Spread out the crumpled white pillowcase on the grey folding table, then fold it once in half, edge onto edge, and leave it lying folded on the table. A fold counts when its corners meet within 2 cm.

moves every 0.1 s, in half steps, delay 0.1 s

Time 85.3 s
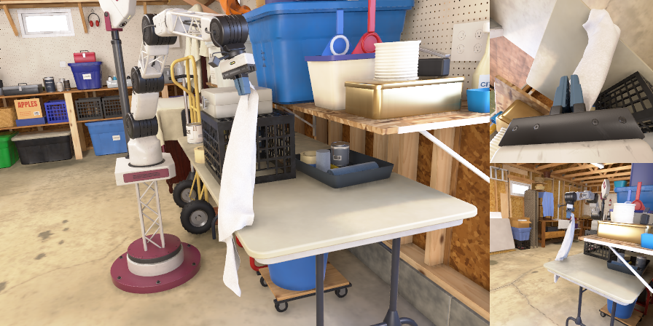C515 R499532553519596482415525545003e408469695

R541566563516496503500
R542562562516496505500
R542564562516496505500
R543564564516494503500
R542564562516494503500
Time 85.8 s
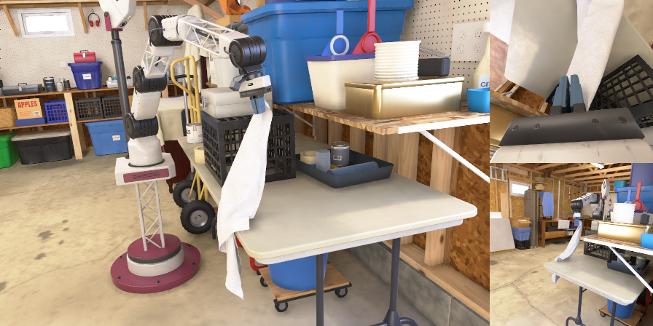C515 R511550570515599496412515545003e415471698

R542562560516496503500
R541562558513498502500
R539560557513498500500
R538560555513498500500
R540560555511498501500
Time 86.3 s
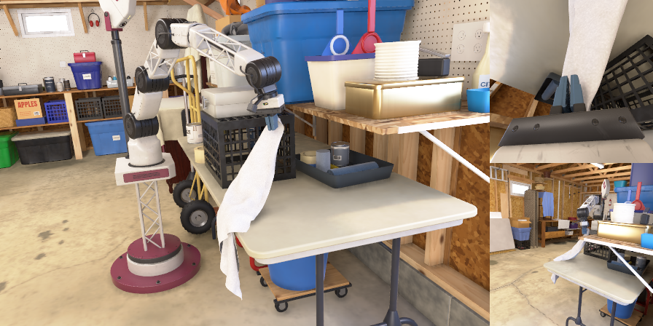C515 R523569588513599511410508544003e423475700

R540560553510498499500
R538562553512498498500
R538562555513498500500
R540560555513498500500
R540560555512498498500
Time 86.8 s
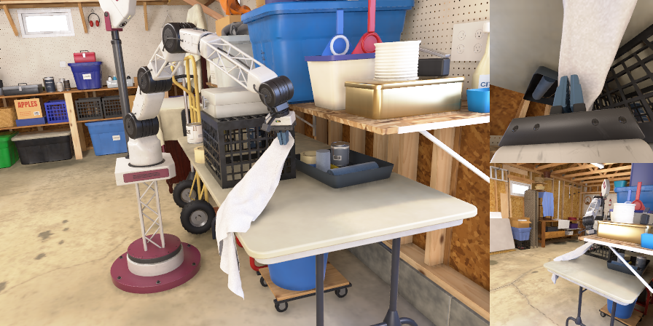C515 R534585602513597521410503542003e431480701

R540560555512498498500
R538560553510498499500
R538560553511498501500
R540560555513498500500
R538560555512498498500
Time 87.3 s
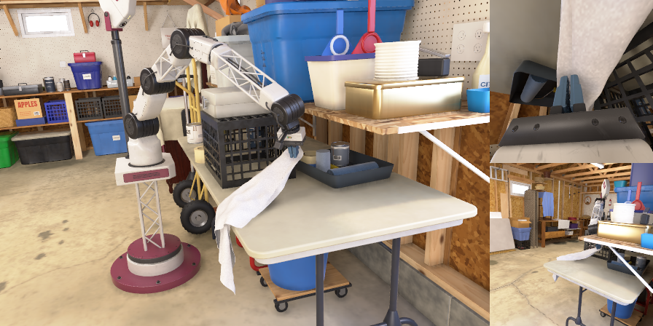C515 R544602617513594531409499541003e439487702

R538558553512500498500
R538556553510500499500
R531550545508498500500
R522536531506498500500
R514518517
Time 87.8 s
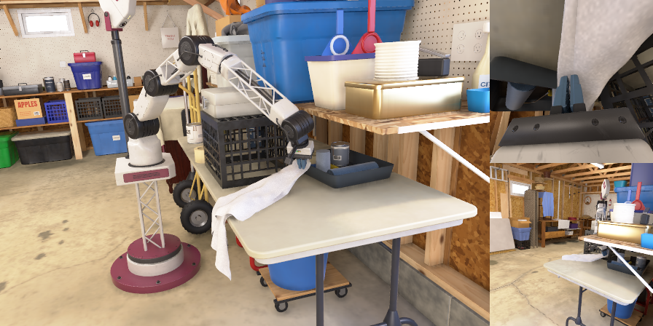C515 R553615629514591539408497540003e447494703

R504508507502500499500
R501504502
hold
hold
hold
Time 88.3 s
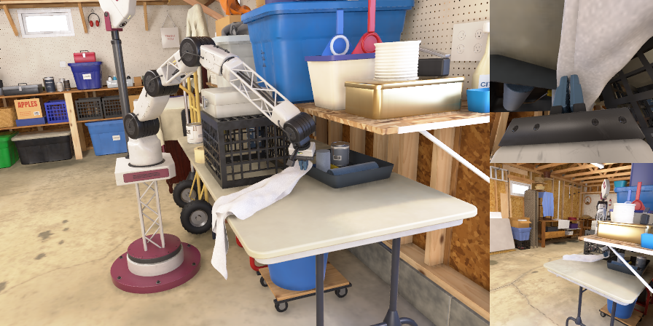C515 R554615630514591540408497540003e447494703

hold
hold
hold
R498504501501500502540
R498504501501500502540
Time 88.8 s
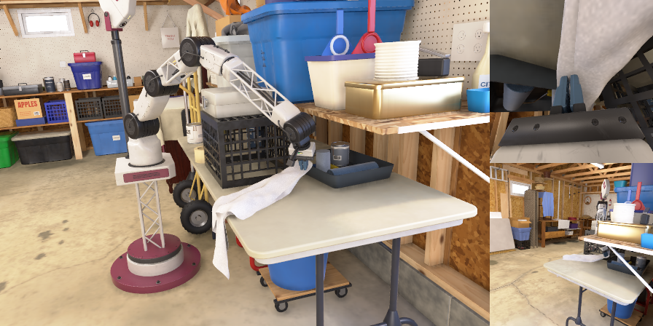C515 R554615630514591540408497540003e447494703

R500502500500500500540
R500502500500500500534
hold
hold
hold
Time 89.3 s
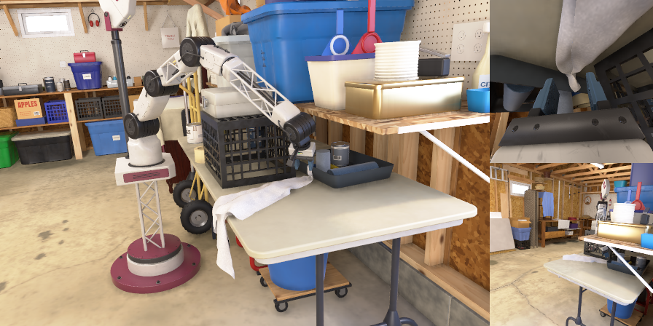C515 R554615630514591540408496540047e447494703

hold
hold
hold
hold
hold
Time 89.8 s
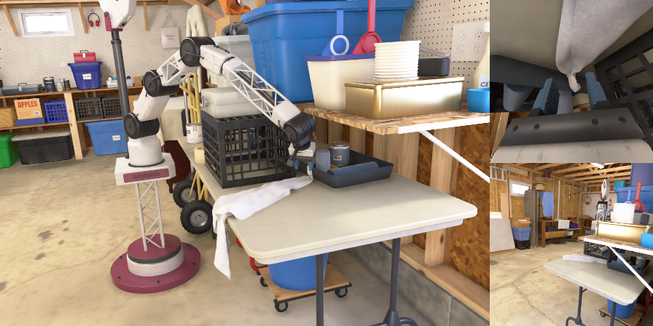C515 R554615630514591540408496540047e447494703

R497490499
R496470495
R491446486
R483430478498502501500
R466434466494508502503
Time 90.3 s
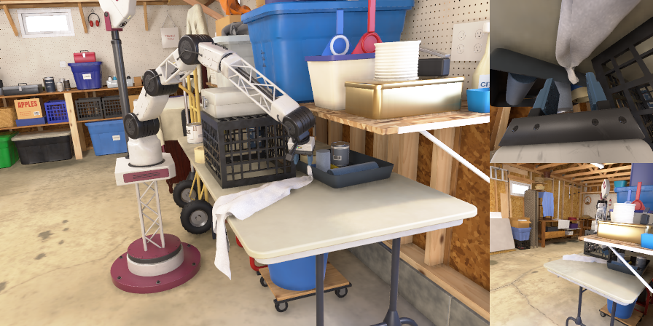C515 R552605627514591540409496540047e444490704

R445454452489516505500
R430470444488520508505
R425474442485520507500
R423480442485520507500
R423478440485522507500
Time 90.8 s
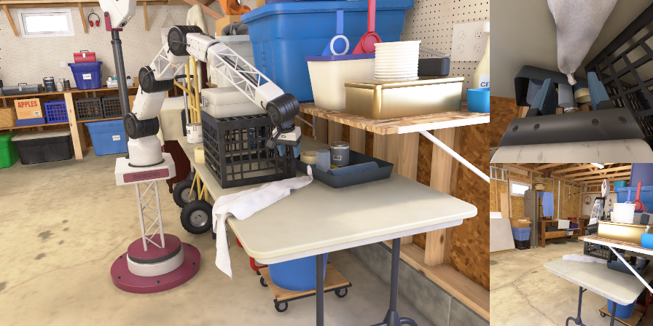C515 R534596613515595526417497556052e432480704

R423482442486522509504
R422484438485520507500
R423492440487520506500
R423494440493520504500
R423500442498520501503
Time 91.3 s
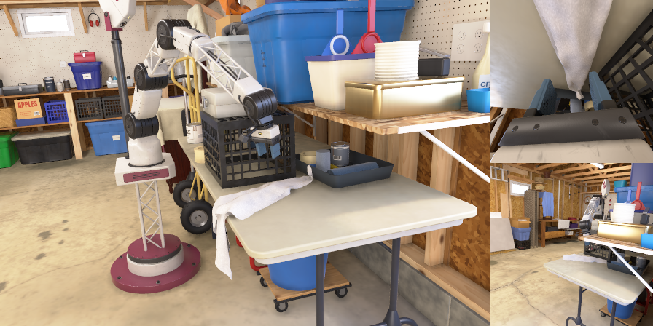C515 R513593597513598513430500571056e421474701

R423504442499520498500
R425508442501520497500
R425512442501518497500
R425512440501518497500
R425512442501518497500
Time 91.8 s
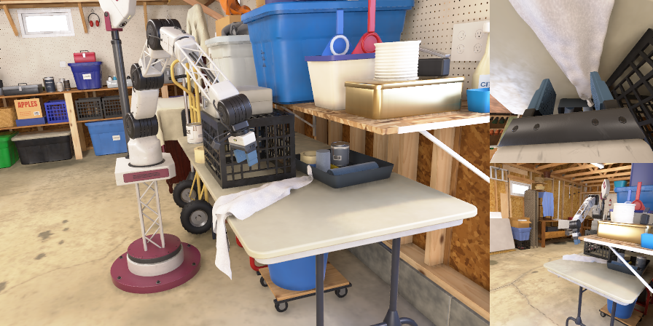C515 R492595581518598511444501583059e410475694

R425512442501520497504
R425512442501520497500
R425512442501518497505
R425514442501518497500
R425514442501520497500
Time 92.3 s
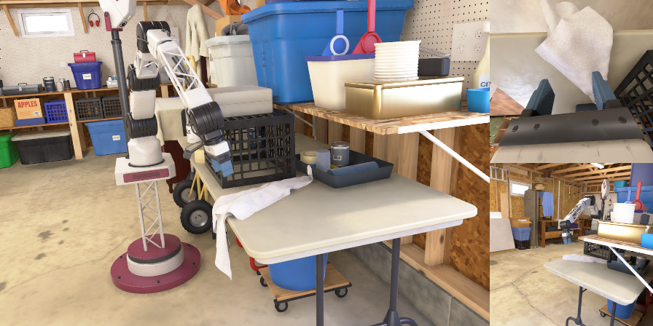C515 R472598565522597509459500591064e400477686

R426514444501520497500
R436510449501516497500
R450508459501512497500
R469504476500508500503
R486504490
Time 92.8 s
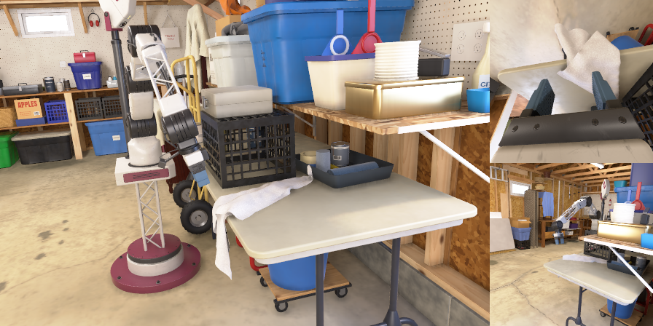C515 R456601554525597507472500596064e393481679

hold
hold
R501500502500500500503
hold
R500500500
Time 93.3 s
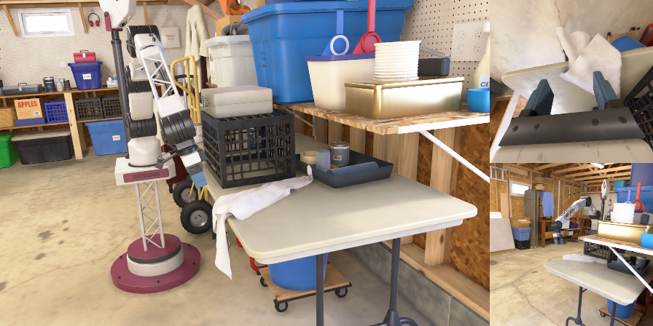C515 R456601554525597507472500596067e393481679

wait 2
R516510499499502504497
R535522497499502509500
R554538498498504513496
R563544495495506516493
R574548496496506520500
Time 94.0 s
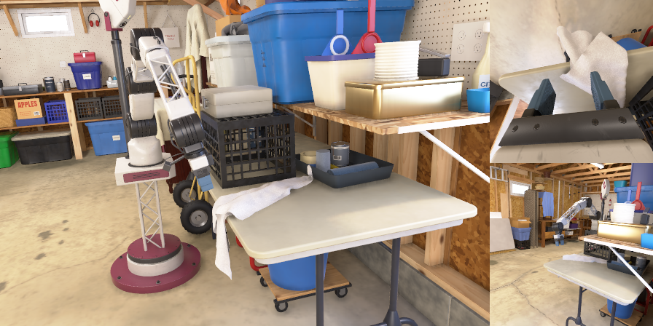C515 R465607553518598505475499597057e401487677

R572550496496506520496
R570552497496506520500
R564554497495506518500
R552558498e545544484
R537560499499502503500
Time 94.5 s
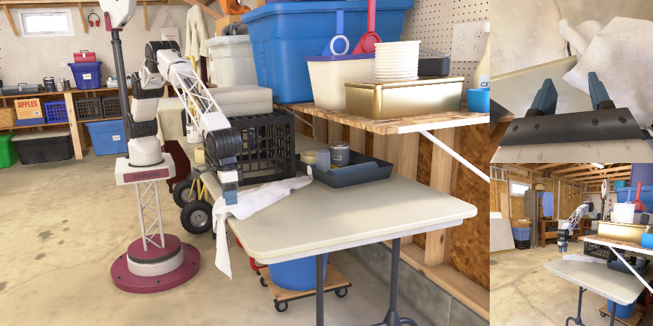C515 R483621552500600502480498598053e416501673

R523552499
R515540500
R506532500
R503526501
R500514500
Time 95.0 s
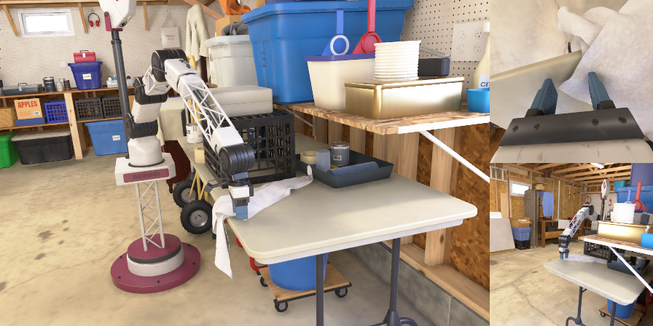C515 R488632552500600501481499598053e420508670

hold
R500510500498500501489
hold
hold
R500510500499500498500
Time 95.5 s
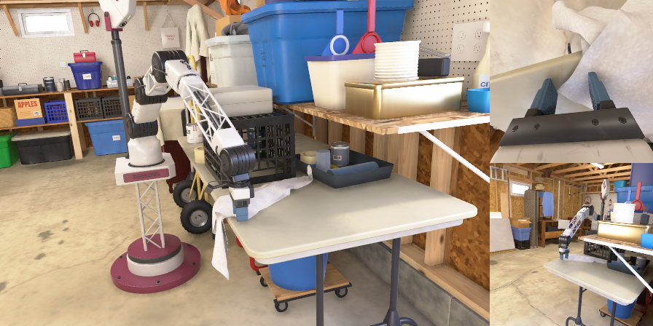C515 R488632552499600502481498598053e420508670

hold
hold
R500510500497500499489
hold
hold
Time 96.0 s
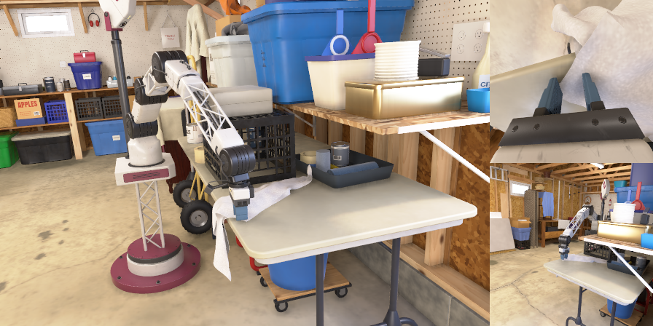C515 R488632552499600502481498598032e420508670

hold
R500510500497500499490
hold
R500510500499500498497
hold
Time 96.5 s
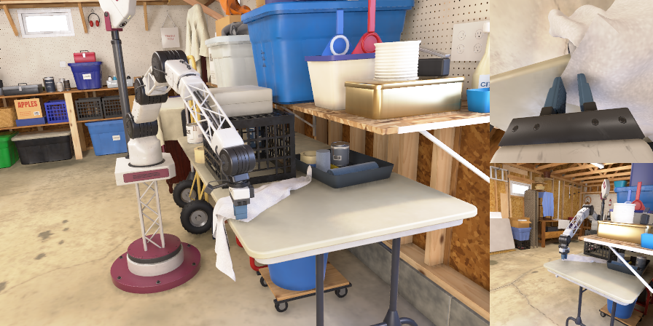C515 R488632552500600502481498598020e420508670

R500510500498500501490
hold
hold
R498510501499500498500
R498510501499500498495
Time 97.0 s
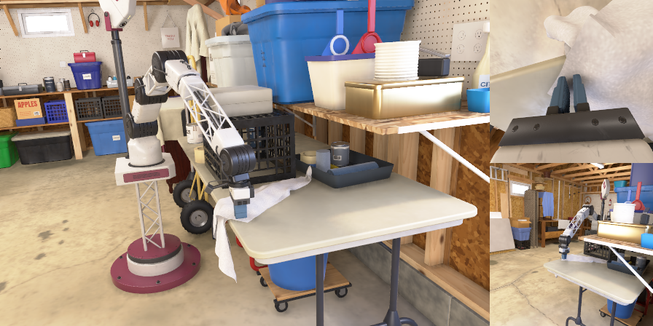C515 R488632552499600501481498598010e420508670

R500510500499500498495
hold
hold
hold
hold
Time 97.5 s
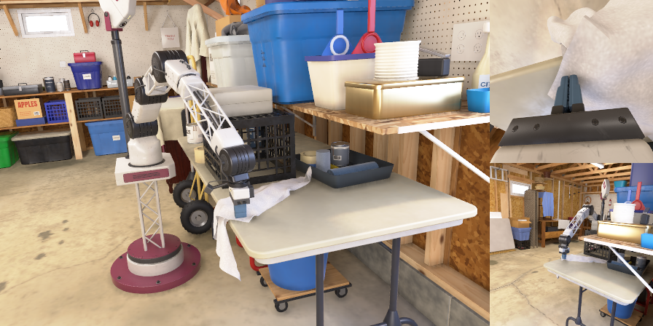C515 R488632552500600501481499598001e420508670

hold
hold
hold
hold
hold
hold
